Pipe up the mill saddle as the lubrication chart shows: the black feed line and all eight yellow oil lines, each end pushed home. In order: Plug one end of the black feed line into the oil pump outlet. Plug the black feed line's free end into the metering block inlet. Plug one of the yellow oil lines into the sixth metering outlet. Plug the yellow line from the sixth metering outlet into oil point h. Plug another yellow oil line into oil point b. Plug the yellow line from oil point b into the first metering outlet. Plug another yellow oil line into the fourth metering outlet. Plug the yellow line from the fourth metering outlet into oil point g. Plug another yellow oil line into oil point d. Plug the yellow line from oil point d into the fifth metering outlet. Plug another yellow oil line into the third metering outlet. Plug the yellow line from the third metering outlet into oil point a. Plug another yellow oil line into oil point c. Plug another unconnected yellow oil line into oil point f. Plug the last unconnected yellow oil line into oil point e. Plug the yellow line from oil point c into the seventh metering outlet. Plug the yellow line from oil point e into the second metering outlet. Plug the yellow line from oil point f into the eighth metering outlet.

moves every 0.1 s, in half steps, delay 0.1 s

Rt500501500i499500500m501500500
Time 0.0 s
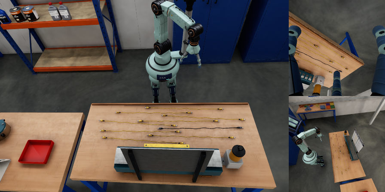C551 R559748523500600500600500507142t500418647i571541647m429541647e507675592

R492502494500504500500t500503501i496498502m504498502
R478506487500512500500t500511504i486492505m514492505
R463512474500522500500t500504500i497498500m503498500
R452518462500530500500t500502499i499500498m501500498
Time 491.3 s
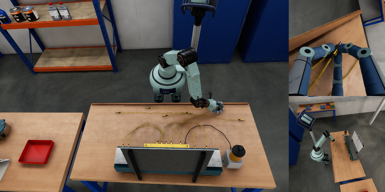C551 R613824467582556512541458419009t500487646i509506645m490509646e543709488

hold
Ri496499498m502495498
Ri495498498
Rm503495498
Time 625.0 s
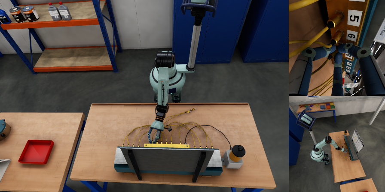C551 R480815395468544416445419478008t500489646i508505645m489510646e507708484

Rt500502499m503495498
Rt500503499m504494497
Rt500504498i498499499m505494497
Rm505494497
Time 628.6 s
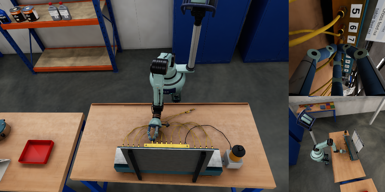C551 R480816402480524405448415490001t500493648i507504647m492506648e499716479

R499500492t500511495i490495495m512492493
R499500492t500512494i489494493m513491492
Rm513490492
hold
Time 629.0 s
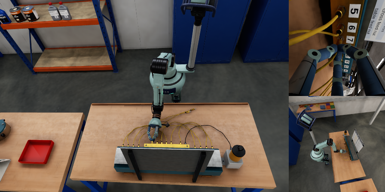C551 R480816401480524405448415490000t500494648i506504647m494506648e499716479

hold
R501506496
R502508495
R502506493
R498504490
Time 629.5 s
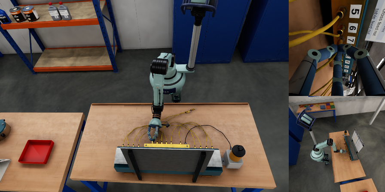C551 R480816401480524405448415490000t500494648i506505647m494506648e499717479

R498502488t500509496i492494496m509492495
R499502485
Ri492494495
Rm510492494
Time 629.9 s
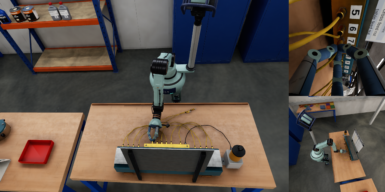C551 R480816401480524405448415490000t500494648i507504647m494506648e499717479

hold
hold
R497500486
R498500484
R498500482
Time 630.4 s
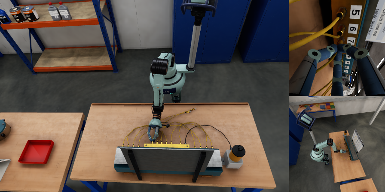C551 R480816401480524405448415490000t500494648i507504647m494506648e499717479

R497502480
R498502477
R498504477
R498504477
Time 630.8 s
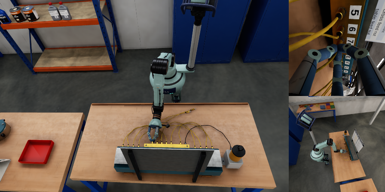C551 R480816400479524405448415490000t500494648i507504647m494506648e499717479

hold
hold
R499502481
R499498481
hold
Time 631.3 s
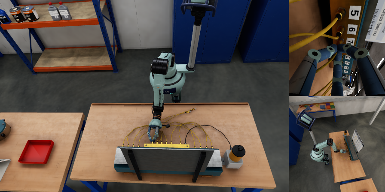C551 R480816400479524405448415490000t500494648i507504647m494506648e500717479

R498502482
hold
hold
R498504484
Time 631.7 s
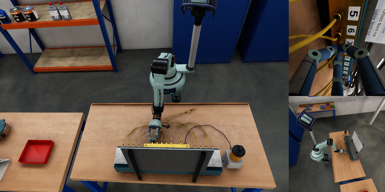C551 R480816399479524405448415490000t500494648i507504647m494506648e500717479

R499504481
R498504477
R497504475
hold
hold
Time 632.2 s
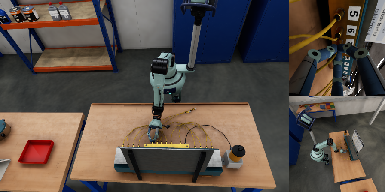C551 R480816399479524405448415490000t500494648i507504647m494506648e500717479

R498502484
R499502492
R499502496
R498502501
R499502503t500509495i490494495
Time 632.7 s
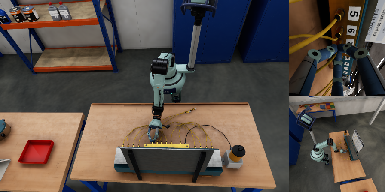C551 R480816399480524405448415490000t500494648i507504647m494506648e500716479

R501502502t500510495i489494494m511491493
R500500500i492495496m510492494
Rt500509496i493496496m509492495
Rt500507497i496497498m506494496
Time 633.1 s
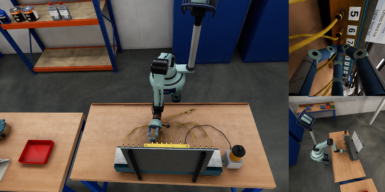C551 R480816400480524405448415490000t500494648i505503647m494506648e500716479

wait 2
Rt500503497i499499498m503496497
Rt500495498i505503499m496499498
Rt500489499i509505500m492502499
Rt500490499i509506501m491503499
Rt500493500i506504501
